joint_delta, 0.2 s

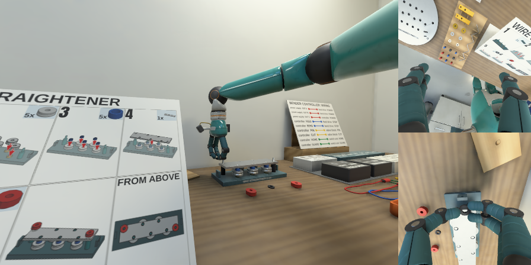R joints 93 85 -84 85 102 -82 43, 500 -442 82, 0 -1 -100, 92 -40 0, 11, tips 0 -16 129, 12 13 131, -12 12 131. L joints 131 69 -84 71 -65 114 -55, 487 283 377, 0 0 -100, 0 -100 0, 126, tips 0 75 145, 12 -74 147, -12 -74 147. Torso joints 463. Base. Head -41 2. Camera 175 -60 201, 75 -66 -4, -66 -75 0

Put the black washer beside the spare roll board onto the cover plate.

R499511481459511506444489t500502499i500497499m500498499 L497499499500500498499500 T501 B500500500 E501500
